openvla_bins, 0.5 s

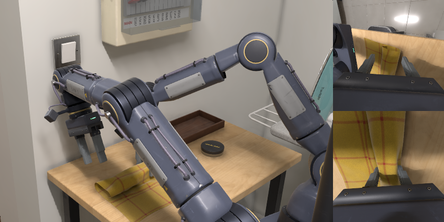R -59 165 1297, -3 91 42, -69 -32 65, 45. L -193 128 1198, 29 96 7, -62 13 77, 70. Base. Camera 722, 4 -91 -42

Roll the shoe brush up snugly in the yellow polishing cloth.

130 121 123 163 115 160 91 136 128 134 125 129 125 162 128 128 128
